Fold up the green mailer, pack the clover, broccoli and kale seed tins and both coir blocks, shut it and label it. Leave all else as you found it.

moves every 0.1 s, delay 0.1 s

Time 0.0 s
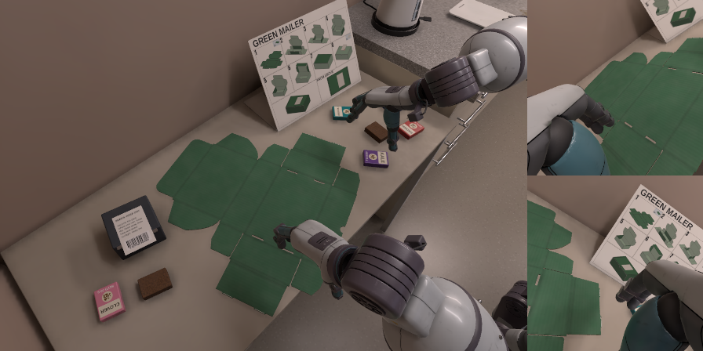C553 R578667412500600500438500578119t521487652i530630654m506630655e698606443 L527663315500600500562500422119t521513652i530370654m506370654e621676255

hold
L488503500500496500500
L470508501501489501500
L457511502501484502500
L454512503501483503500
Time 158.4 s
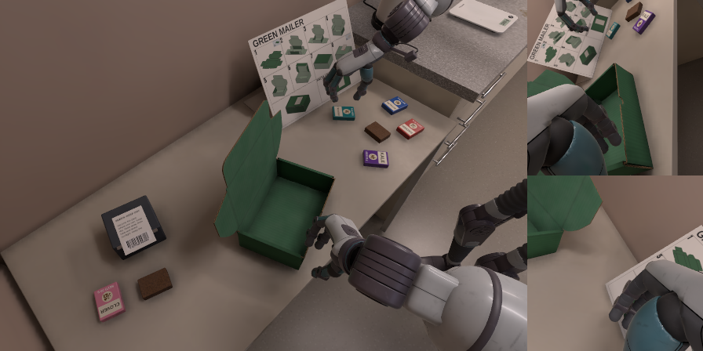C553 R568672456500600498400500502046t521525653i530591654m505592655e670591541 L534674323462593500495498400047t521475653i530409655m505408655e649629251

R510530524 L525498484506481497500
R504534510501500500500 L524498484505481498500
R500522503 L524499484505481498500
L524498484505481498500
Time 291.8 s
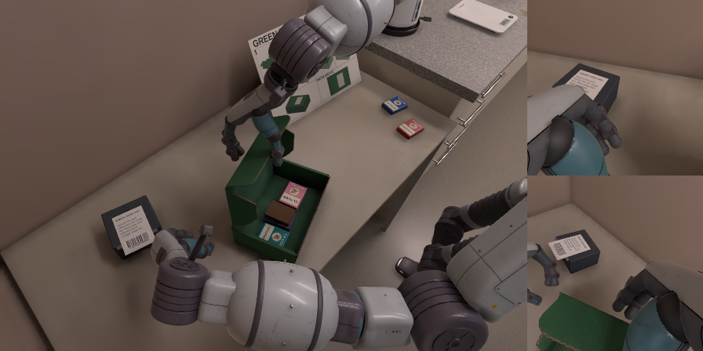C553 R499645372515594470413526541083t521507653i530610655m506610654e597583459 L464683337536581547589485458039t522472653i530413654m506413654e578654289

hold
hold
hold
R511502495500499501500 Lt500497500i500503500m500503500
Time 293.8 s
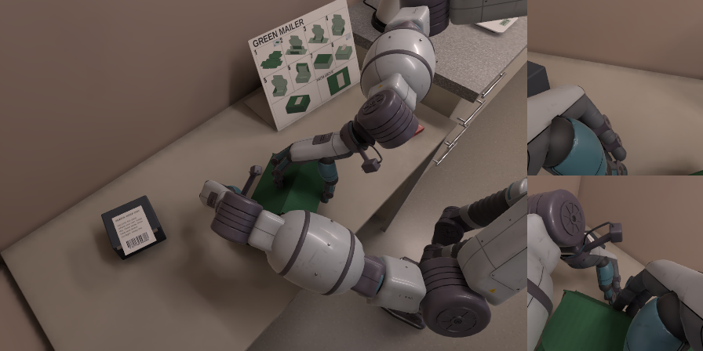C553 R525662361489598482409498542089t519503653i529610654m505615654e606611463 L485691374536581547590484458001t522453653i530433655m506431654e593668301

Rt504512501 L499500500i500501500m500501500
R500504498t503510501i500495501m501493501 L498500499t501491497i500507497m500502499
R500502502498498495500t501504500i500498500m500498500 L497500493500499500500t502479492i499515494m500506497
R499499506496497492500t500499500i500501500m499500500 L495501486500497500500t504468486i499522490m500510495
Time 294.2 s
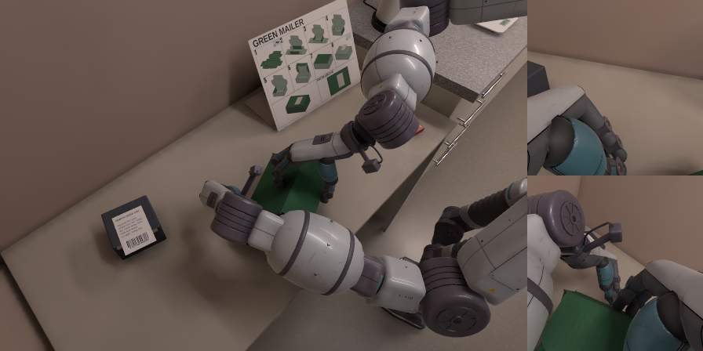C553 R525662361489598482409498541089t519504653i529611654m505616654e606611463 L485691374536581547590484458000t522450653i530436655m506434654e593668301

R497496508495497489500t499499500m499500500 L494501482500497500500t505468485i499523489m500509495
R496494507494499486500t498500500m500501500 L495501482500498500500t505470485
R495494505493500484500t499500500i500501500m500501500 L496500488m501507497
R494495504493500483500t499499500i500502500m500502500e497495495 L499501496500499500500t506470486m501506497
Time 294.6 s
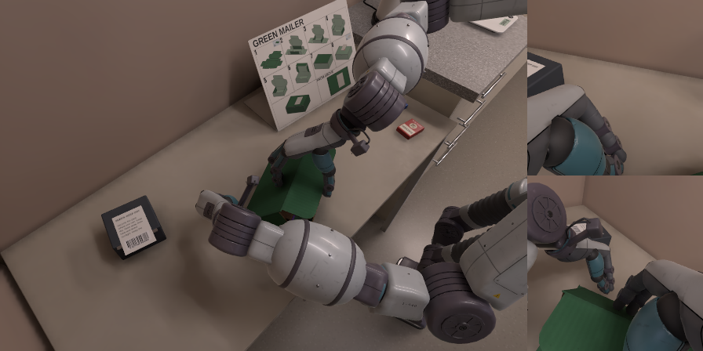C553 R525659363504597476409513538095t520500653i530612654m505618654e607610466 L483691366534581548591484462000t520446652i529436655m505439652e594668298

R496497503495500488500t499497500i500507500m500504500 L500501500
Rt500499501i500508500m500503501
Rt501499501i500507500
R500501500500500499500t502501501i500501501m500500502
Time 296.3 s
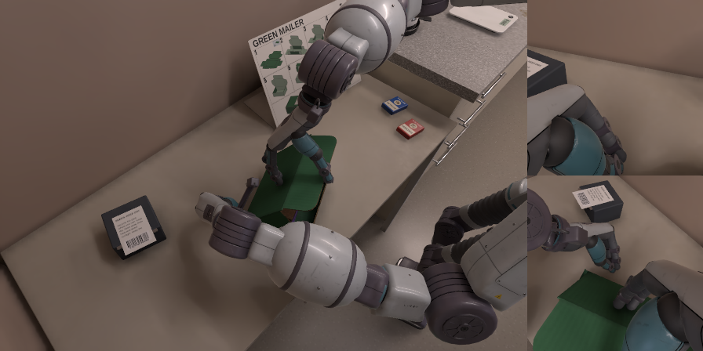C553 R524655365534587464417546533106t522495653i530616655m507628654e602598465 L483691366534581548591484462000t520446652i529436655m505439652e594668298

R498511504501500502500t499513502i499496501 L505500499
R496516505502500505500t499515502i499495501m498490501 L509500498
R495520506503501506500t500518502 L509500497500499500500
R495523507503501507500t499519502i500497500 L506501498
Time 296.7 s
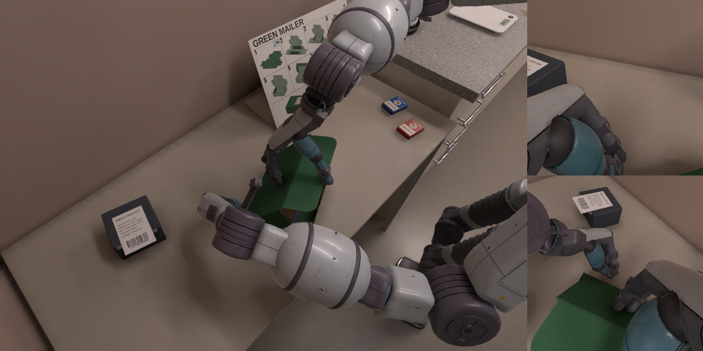C553 R524656365528590466414540533104t522493653i530611655m507622654e603598466 L485691365534581548591485462000t520446652i529436655m505439652e596668297

R496516503504500510500t500510500i500495500m500495500
R500511501504500510500t500504499i500498499m500497500 L501499500
R501506499t499499499i500501499
Rt499499499i500500499m500497500
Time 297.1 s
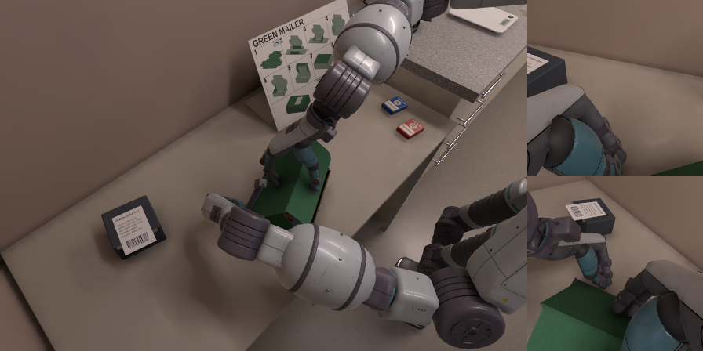C553 R521663367516594471410526536080t522511654i529607655m506615654e604601468 L487691365533581549592485463000t520446652i529436655m505439652e598669296

Rt499502500i500498500m500495500
L499501500
hold
hold
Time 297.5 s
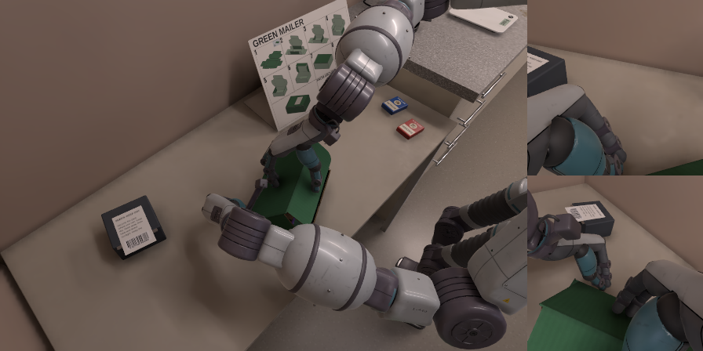C553 R522664367515595472410525536081t522509654i529606655m506614654e604601468 L487691365533581549592484463000t520446652i529436655m505439652e598669296

R504508499502500507500e505511502
R507514499505499513500e511525503
R507519498506499516500t500504500i500498500m500497500e514535502
R505521499506500516500e515538499
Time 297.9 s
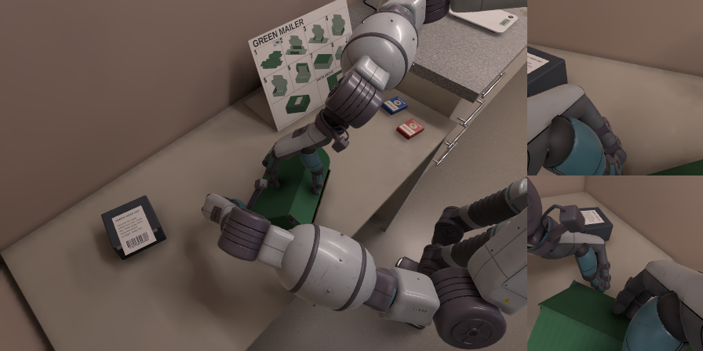C553 R522666367506597475408515536079t522509654i529606655m506612654e606605468 L487691365533581549592484463000t520446652i529436655m505439652e598669296

R505522498506500517500m500498500e517539497
R507521497507500517500t499505499i500498500m500498500e520539495
R509521496507500517500e522540494
R509520496506500516500t499505500m500497501e522539493
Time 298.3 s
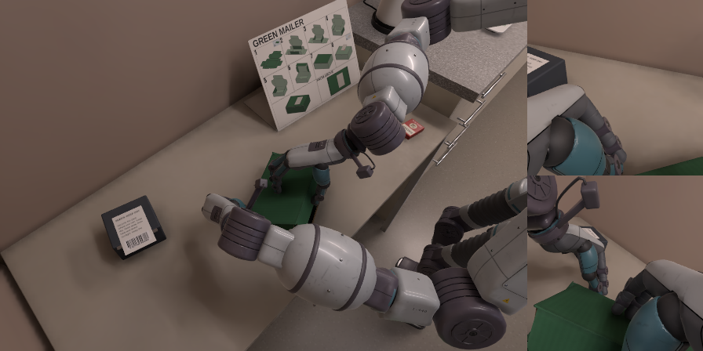C553 R524674367483597484407490536076t523510654i529604655m506610654e613621467 L487691365533581549592485463000t520446652i529436655m505439652e598669296

R506514498503500510500t499506500i500498500m500496500e515526496
Re506511498
R499502500
Ri500498500m500495500
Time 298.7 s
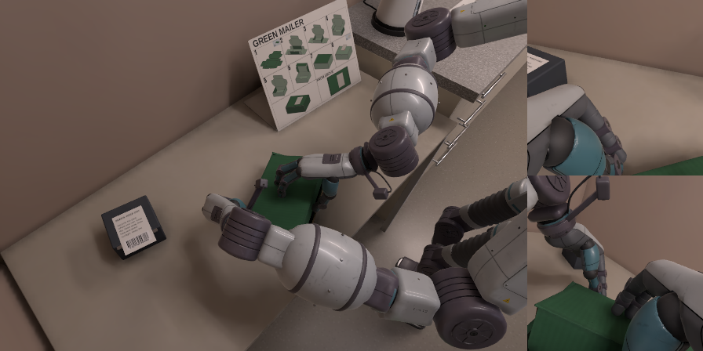C553 R526679366469594490410474535074t522512653i529602655m506611654e619631465 L487691365533581549592485463000t520446652i529436655m505439652e598669296

hold
R500502499
R503501497498499495500e505509496
R506501495497499491500e510517493
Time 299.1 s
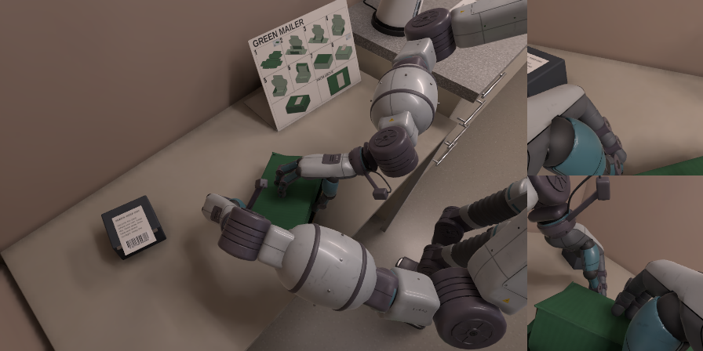C553 R526679366469595490410474535074t522512653i529602655m506611654e619631465 L487691365533581549592485463000t520446652i529436655m505439652e598669296

R507505495496500489500
R506510496495500489500m500494500
R504512497496500490500t500495500i501504500m500495500
R503512499497500493500m500495500
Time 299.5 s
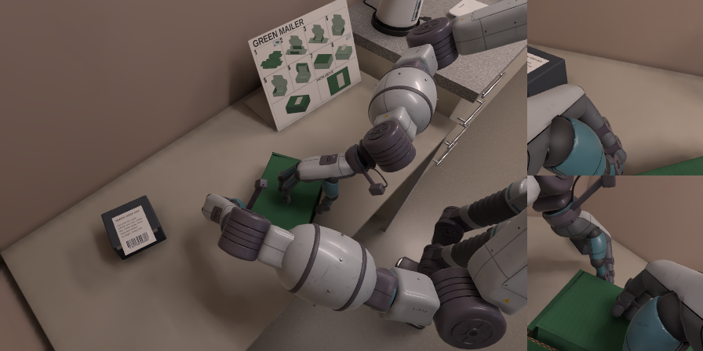C553 R529682364483597484407490536068t522516653i529601655m506608654e622636463 L487691365533581549592484463000t520446652i529436655m505439652e598669296

R502508499
R502505500m500496501
hold
Rm499494501
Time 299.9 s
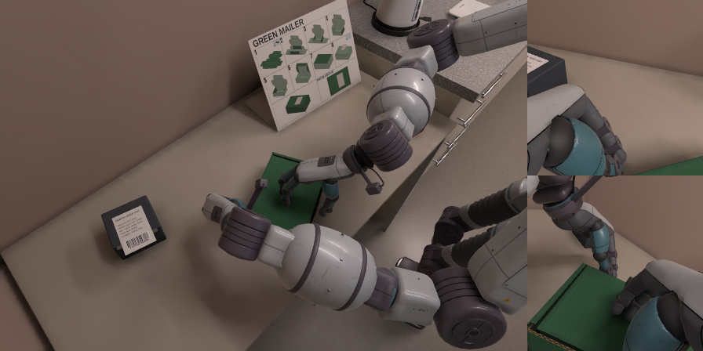C553 R530683364486598483407493536075t522511653i530604655m506608654e622637462 L487691365533581549592484463000t520446652i529436655m505439652e598669296

R501503500t500502500i500499500m499497500 L499499500t506471486i500522489m501506497
R501491500t500506500i500495500m499495500 L496492497t504484492i500510495m500498499
R500479500499500498500t500509500i500492500m500491500e494491503 L493484494t502509500i501489501m500482503
R499470503500498498500t500511500i500490500m500490500e491485507 L492479492t501527502i501476500m499477502
R499473507501495498500t500509500i500495500m500489500e493483511 L493482492t501530503m500481502
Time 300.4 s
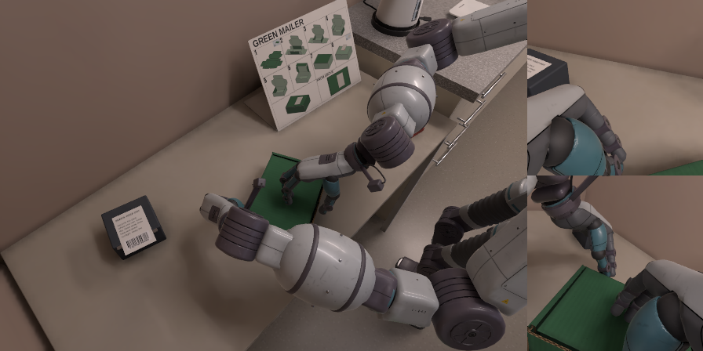C553 R530679364487598483407494536065t522516653i530600655m506603654e621636463 L485688364533581549592485463000t520446651i529433654m505434652e596668295

R499482514501490497500t500502500i500495500m500495500e498483520 L494483491t500521501i500483499m501485500
R497487522502486496500t500502500i500496500m500496500 L493481492t500509500i500493500
R498492527503484495500m500499500 L493482492499500500500
R498493527503482496500t500512498i499491498m500495499 L494483492499500501500
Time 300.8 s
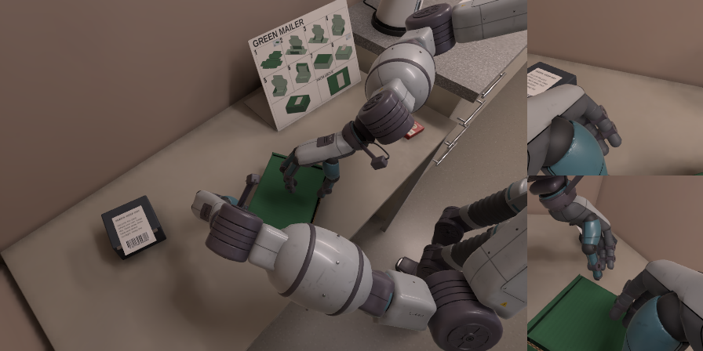C553 R530670369493598484403497523050t522523653i530592655m506593654e620628471 L483680360533581549592485463044t521474653i530410654m506410654e592665293

R498493527503482496500t500501500i499500500m500499500 L494482491498500502500e494495497
R498493527502482495500i500502500 L496483491498500503500
R498492526502482495500e503474525 L497484492497500505500
R498493527503482496500e502474523 L498486491495500507500
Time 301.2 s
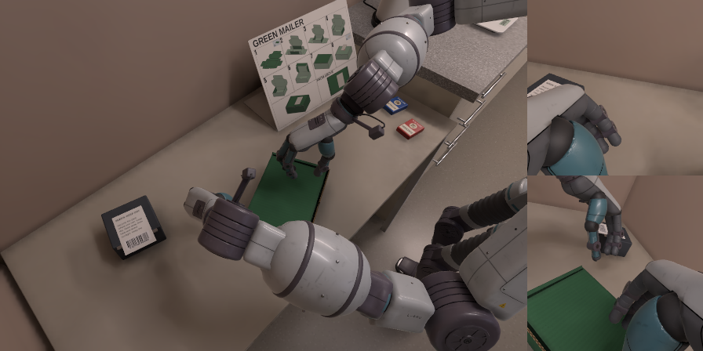C553 R530667380502599488400502498043t522527653i529590654m506591654e621619482 L480672357531583547592486463047t521476653i530409655m506409654e589663291

R497493527503482496500 L499486490494500508500
R498494527502482495500 L500486490494500508500
R498493527502482495500 L500486491495500508500
R497493526503482496500 L500486491495500509500
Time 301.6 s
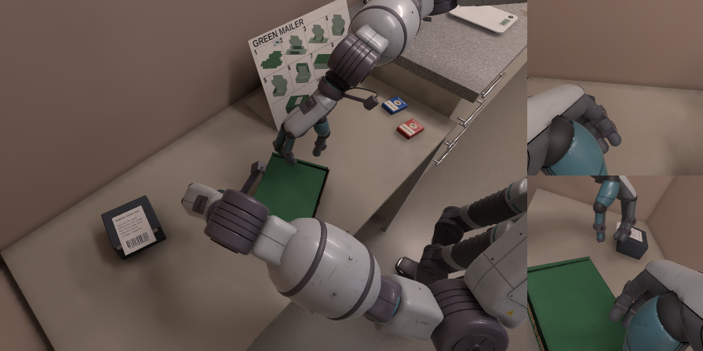C553 R529664391511599494405509472046t522525653i530591654m506591654e622609491 L479666352521589540593494464047t521476653i530409655m506409654e590661287

R497493526503482496500 L500487490494500509500
R498493526503482495500 L500487490494500509500
R498494526503482495500 L500487491494500509500
R498494524503484496500e497485504 L500488492494500508500
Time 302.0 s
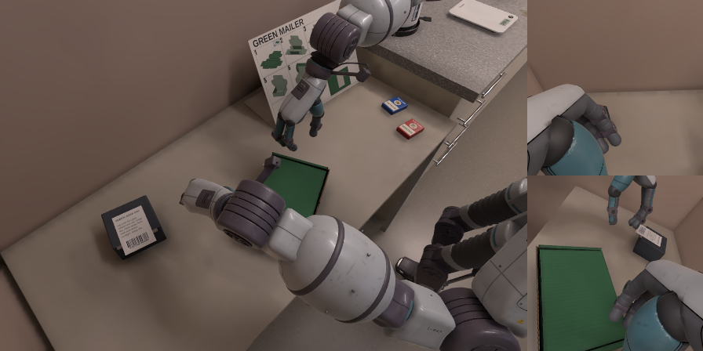C553 R529661403517599503416516448046t522525653i530591654m506591654e623602495 L479661348509594533593503465047t521476653i530409655m506409654e593660282

R499496515502490497500 L500492495496501505500
hold
R500501500 L500501499500500500500
hold
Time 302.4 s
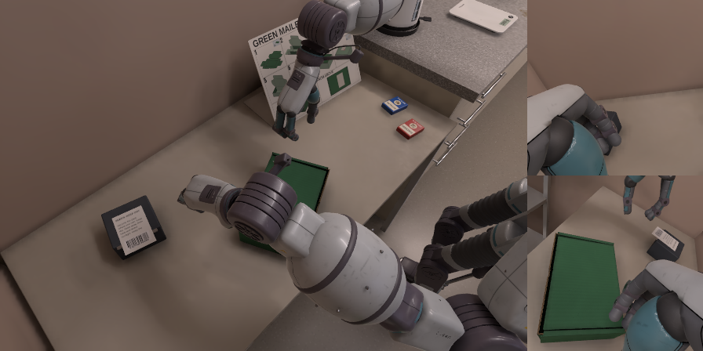C553 R529660409520598508426521436046t522525653i530591654m506591654e622598496 L478657346501596527593509464047t521476653i530409655m506409654e594659280

R500500500500500500500
hold
L493501495501503502500t500502500i500497500m500497501
L480503486502508507500
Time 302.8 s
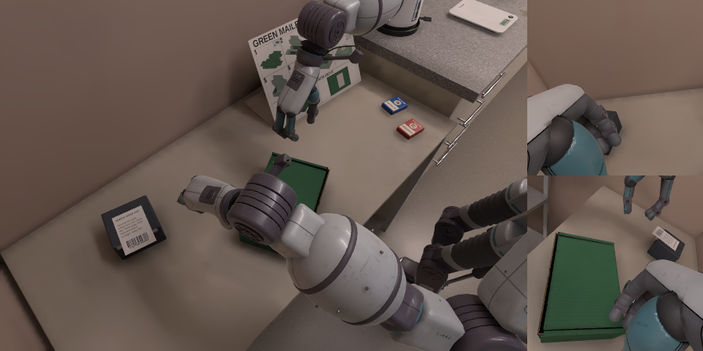C553 R529660409520598508426521436046t522525653i530591654m506591654e622598496 L478658346501596527593509463047t521476653i530409655m506409654e594659280

L470504479503511511500t500502500m500498500
R500500499 L467504476503513513500e493495498
L467504476503513513500
L467505477504513513500
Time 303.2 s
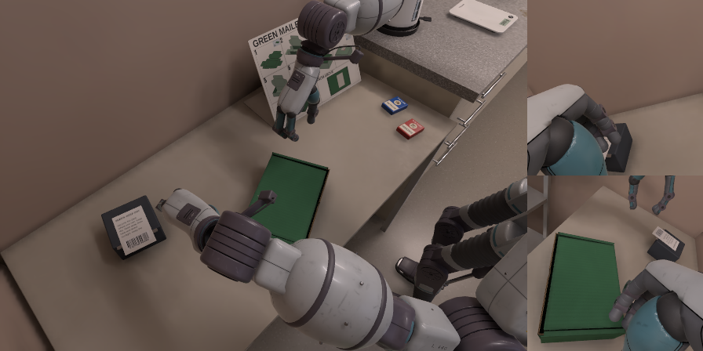C553 R529660409520598508426521436046t522525653i530591654m506591654e622598496 L465659337491594532582524449051t521477653i530406655m506406654e591657278

R500500500 L467504477504513513500
R501500499 L467504476503512513500
L467504476503512513500
L467505477503513512500
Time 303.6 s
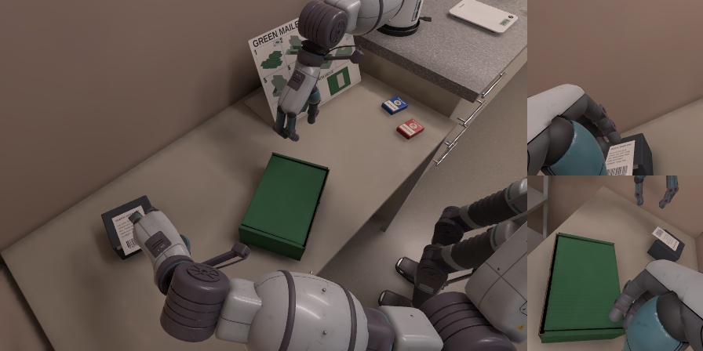C553 R529659409520598508426521436046t522525653i530591654m506591654e622598496 L451660328481590539565541437051t521478653i530406655m506406654e584653279

L467505477503513512500
R500500499 L467505477502513513500
L475504482502509510500
L487500491500504505500
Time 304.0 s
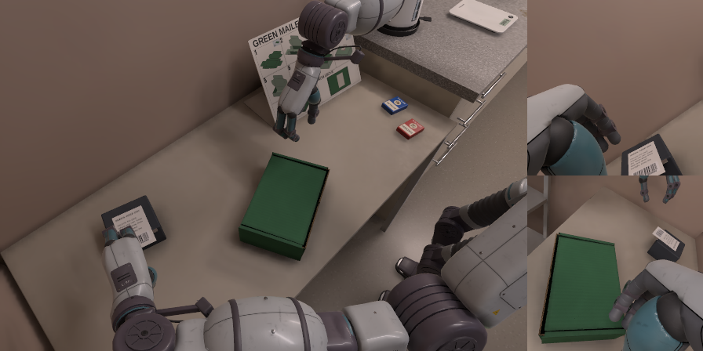C553 R529660409520598508426521436046t522525653i530591654m506591654e622598496 L437662319473583548544555429051t521478653i530406655m506406654e570645284

L497501498499501501500
R501500500500499500500
hold
R500500500
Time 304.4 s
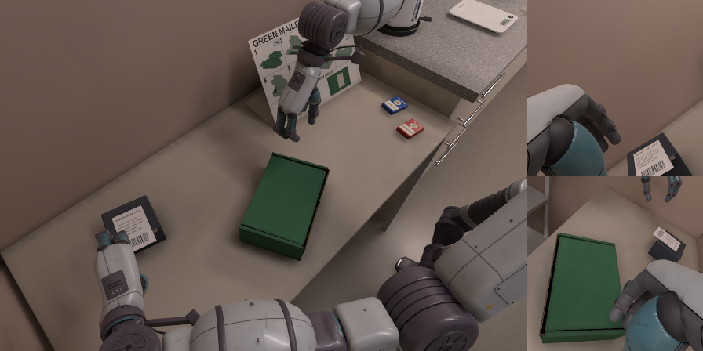C553 R529660409520598508427521435046t522525653i530591654m506591654e622598496 L435662317473583549541556428051t521478653i530406655m506406654e566641286

L501507503502498503500
L502518508505496507500
L504528512508494511500
L503529513509493513500
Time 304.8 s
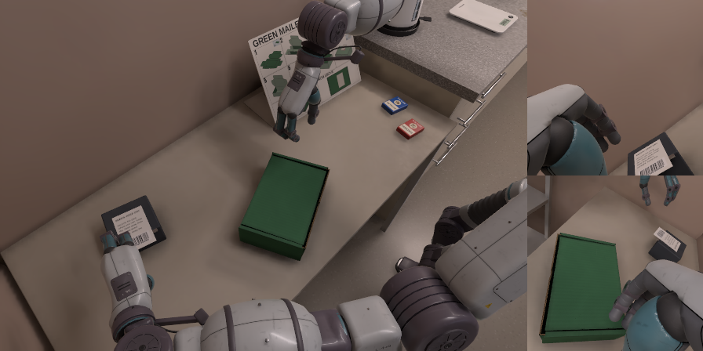C553 R529660409520598508427521435046t522525653i530591654m506591654e622598496 L435666319466579552540562432051t521478653i530406655m506406654e569646288

L503530513509492512500
L502530513509493512500
L502530513509493512500
L501529514509493512500
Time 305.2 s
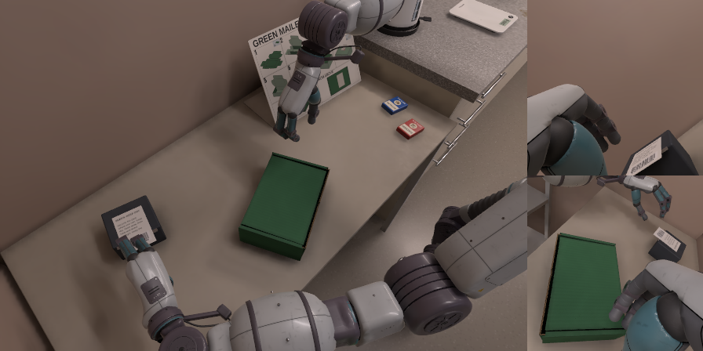C553 R529659409520598508427521435046t522525653i530591654m506591654e622598496 L436678324447563557533577446051t521478653i530406655m506406654e577658299

L499525515507495509500
L495518517503497505500
L493510514501499502500
L496505507
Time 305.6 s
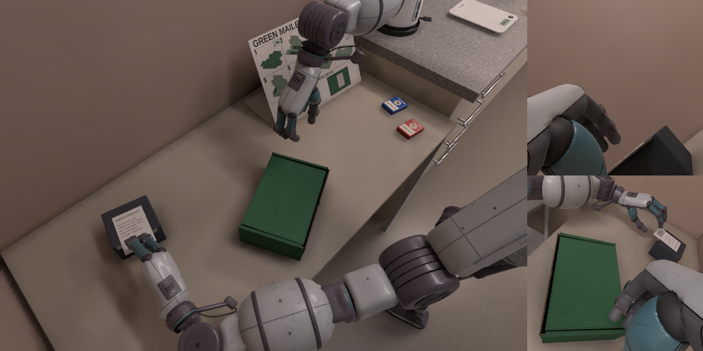C553 R529659409520598509427521435046t522525653i530591654m506591654e622598496 L434687331437552558528585454051t521478653i530406655m506406654e578663311

hold
hold
hold
hold
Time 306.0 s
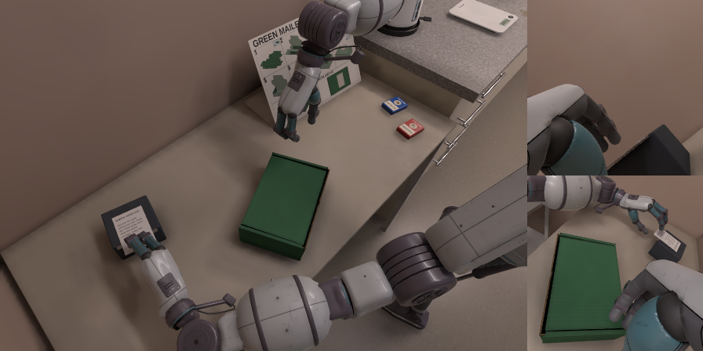C553 R529660409520598508427521435046t522525653i530591654m506591654e622598496 L433687332437552558528585455051t521478653i530406655m506406654e577662312

L496501506
L492500512
L491500516
L492500515
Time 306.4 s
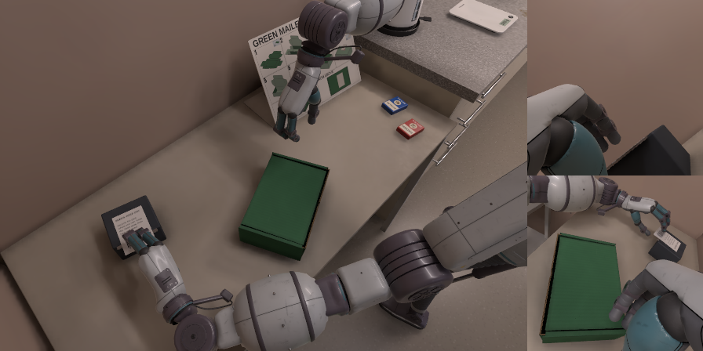C553 R529659409520598509427521435046t522525653i530591654m506591654e622598496 L431687335437552558528585455051t521478653i530406655m506406654e576661314

L495500509
L498499503
R500500500
hold
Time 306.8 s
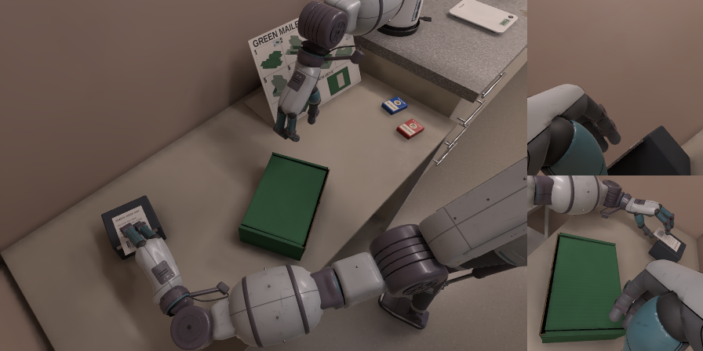C553 R529660409520598508427521435046t522525653i530591654m506591654e622598496 L429687338437552558528585454051t521478653i530406655m506406654e574660316

Lt500497500i500502500m500501500
Lt500494500i500506500m500505500
hold
Lt500495500i500506500m500505500
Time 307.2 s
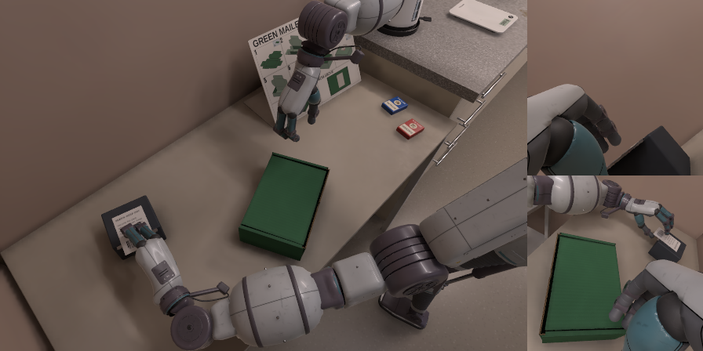C553 R529660409520598508427521435046t522525653i530591654m506591654e622598496 L429687338437552558528585454044t521474653i530410655m506409654e574660316

Lt500496500i500506500m500505500
Lt500496500i500506500m500505500
Lt500496500i500506500m500505500
Lt500495500i500506500m500505500
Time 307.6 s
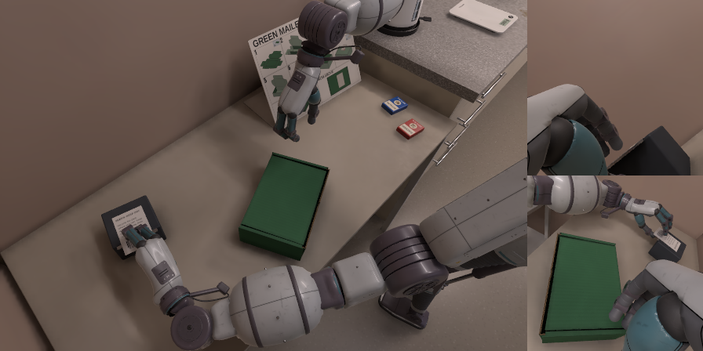C553 R529660409520598508427521435046t522525653i530591654m506591654e622598496 L430687338437552558528585454033t521469653i530417655m506415654e574660316

Lt500495500i500506500m500505500
Lt500495500i500506500m500505500
Lt500495500i500506500m500505500
Lt500495500i500506500m500505500
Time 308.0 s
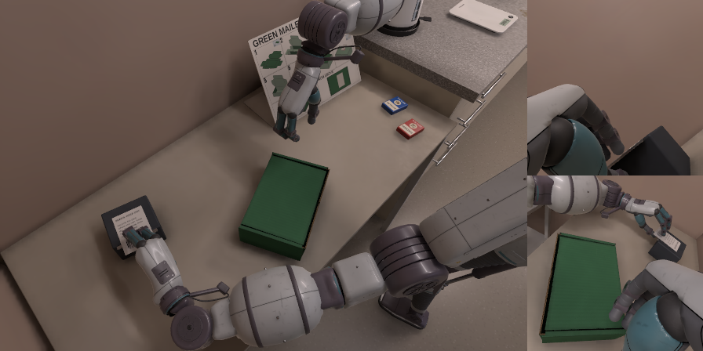C553 R529660409520598508427521435046t522525653i530591654m506591654e622598496 L430687338437552558528585454020t521463653i530424655m506421654e574660316

Lt500495500i500502500m499505500
Lt500495500m499505500
Lt500495500i500500499m500505500
Lt500495500m500505500
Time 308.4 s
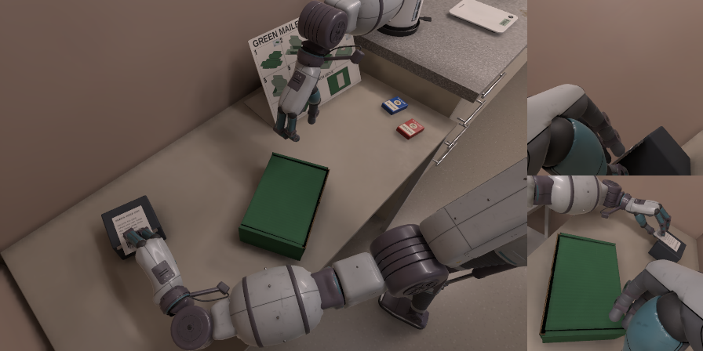C553 R529660409520598508427521435046t522525653i530591654m506591654e622598496 L430687338437552558528585455010t522457654i530426655m505428654e574660316

Lt500495500m500505500
Lt500495500m500500499
Lm500502499
Lt500495498i500503499m501503498
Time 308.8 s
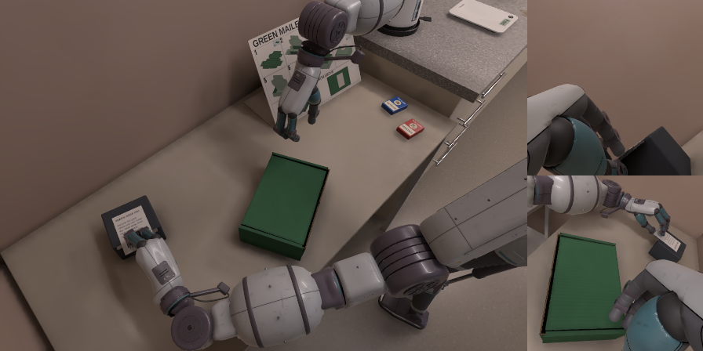C553 R529660409520598508427521435046t522525653i530591654m506591654e622598496 L430687338437552558528585455005t521453654i530426655m505429655e574660316

Lt501494498i500505499m501505499
Li500506499m500506499
Lt500495498m500506498
L500501500t500495498i500505498
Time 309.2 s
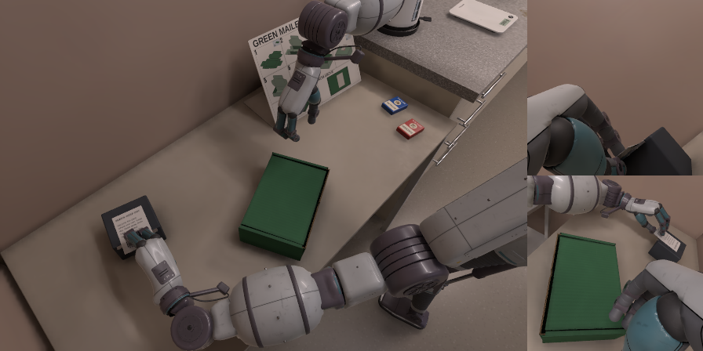C553 R529660409520598508427521435046t522525653i530591654m506591654e622598496 L430687338437551558527585455000t522450653i530428655m506430655e574660316

L500493500t501494498
L500482498t501493498i500506498
L502470496499499499500t501493498m500505498
L504461493497499499500t501492497m500505498
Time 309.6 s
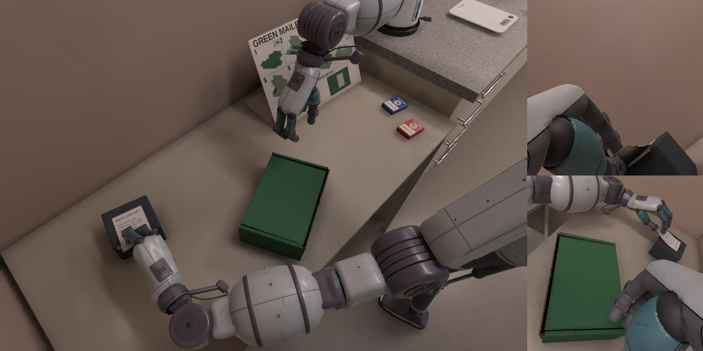C553 R529660409520598508427521435046t522525653i530591654m506591654e622599496 L429682338437552558528584454000t522448652i530431653m506432654e575661316

L506455492496500498500
L507452491496500498500
L512457494498499499500
L520465500500497501500
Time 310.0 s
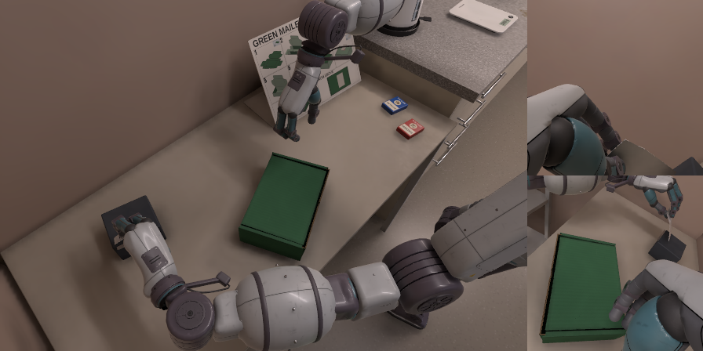C553 R529659409520598508427521435046t522525653i530591654m506591654e622598496 L432663334438557554531581450000t522448652i530430654m505433654e579663309

L532477507504495503500
L541485513507493506500
L547492516509492508500
L549494518510492509500e557530535
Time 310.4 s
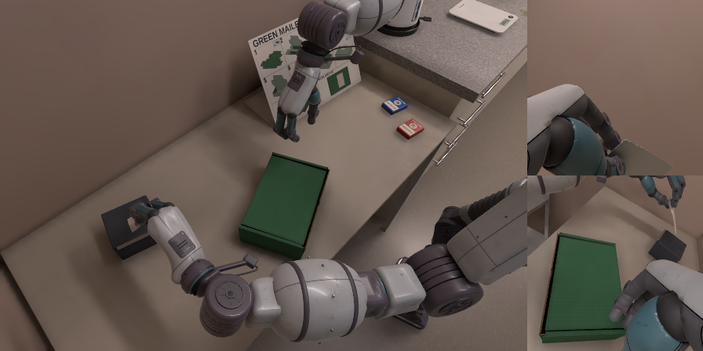C553 R529660409520598508427521435046t522525653i530591654m506591654e622598496 L446654337431551551531585457000t522448652i530430654m505433654e593671310

L549496518510492509500e561524522
L549497518509492508500e563518507
L549497517509492508500e564514500
L549498518508491507500e562511504
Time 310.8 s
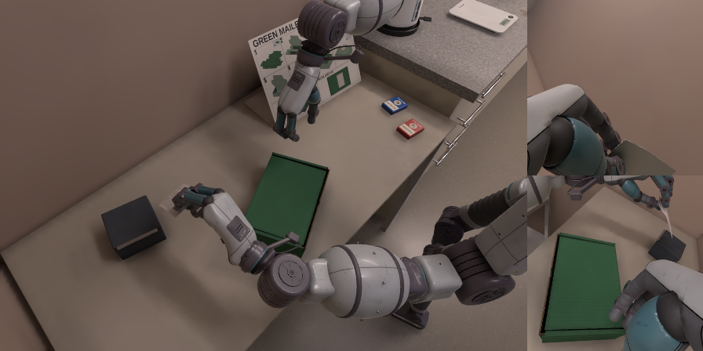C553 R529660409520598508427521435046t522525653i530591654m506591654e622598496 L467651345420537548525592471000t522448652i530430654m505433654e619682317

L548499521506491504500e560507507
L546500524504491502500e557504511
L545502526501490499500t499493498i499505499e555501508
L543505525499490497500e550496487
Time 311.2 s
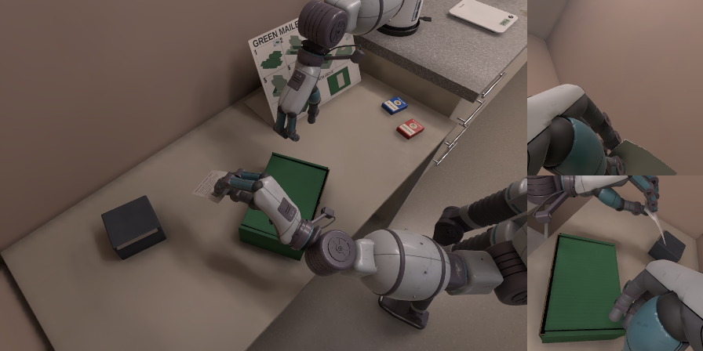C553 R529659409520598508427521435046t522525653i530591654m506591654e622598496 L486650353413530539524595481000t522448652i530430654m505433654e644685318

L534503521498492496500e534491462
L525503515498494496500e512483435
L519503512498496496500t500492498i500505498m501504499e494477420
L519504513497496496500e488476432
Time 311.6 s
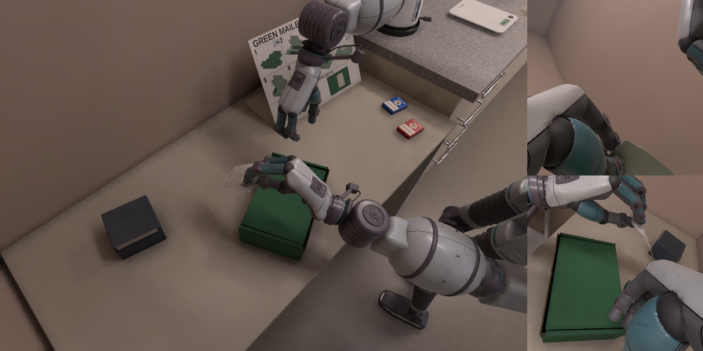C553 R529660409520598508427521435046t522525653i530591654m506591654e622598496 L500651361411536528532593482000t522448652i529431654m505433654e658681302

L525504519496494493500e486478449
L535506527494491490500t500491497i500506498m500505498e487483465
L541509532493490488500e491493485
L541508532493489488500e497504508
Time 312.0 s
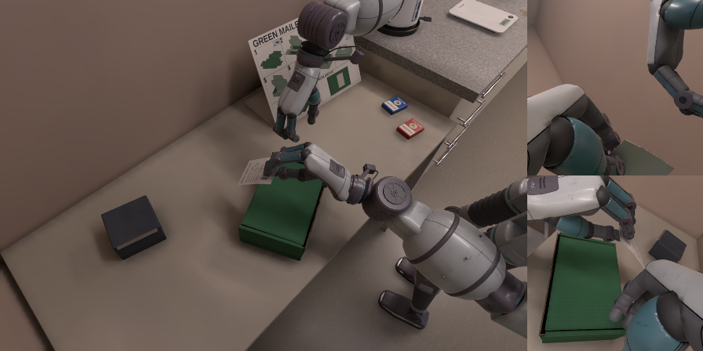C553 R529660409520598509427521435046t522525653i530591654m506591654e622598496 L512654370414548516545587480000t522448653i529431654m506433655e653672278

L529506522494492491500e500507514
L512502510497497495500e499504508
Le498500500
hold
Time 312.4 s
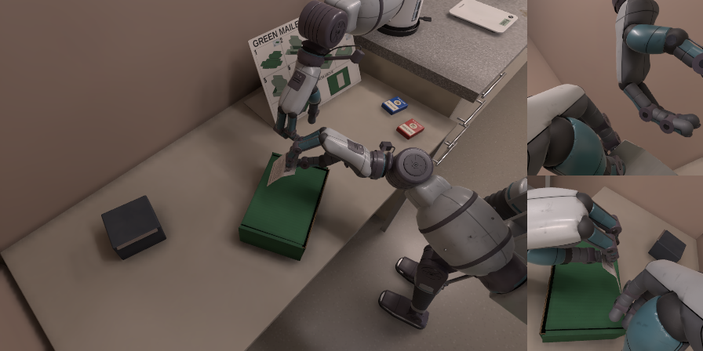C553 R529660409520598508427521435046t522525653i530591654m506591654e622598496 L522657377418557505555581479000t522448653i529431654m506434655e653673282

hold
hold
hold
L500499501
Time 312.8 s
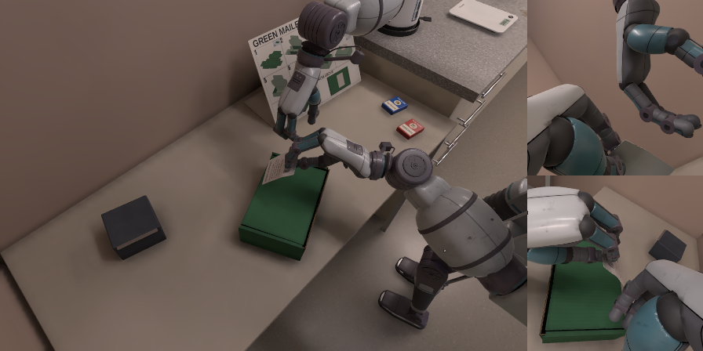C553 R529660409520598508427521435046t522525653i530591654m506591654e622598496 L522657377418558505555581479000t522448653i529431654m506434655e653673282

hold
hold
R497503495 L501512500501500502500
R494505489 L502525499502500504500
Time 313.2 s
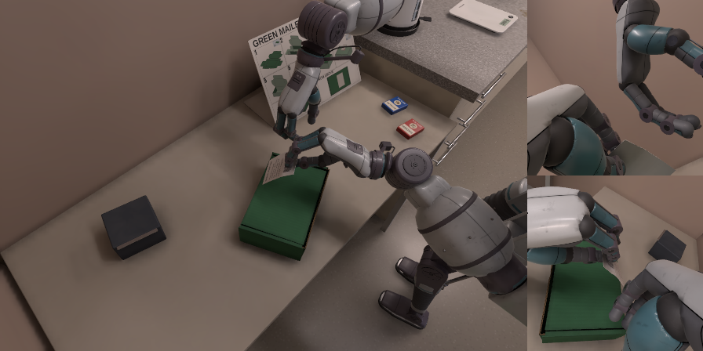C553 R529660409520598508426521435046t522525653i530591654m506591654e622598496 L522657377418557505555581479000t522448653i529431654m506434655e652673282

R493507486 L505532498502500505500e534504517
R493506487 L506529498501500505500
R493507487 L510524498e518497501
R493506487 L512519497e510494491
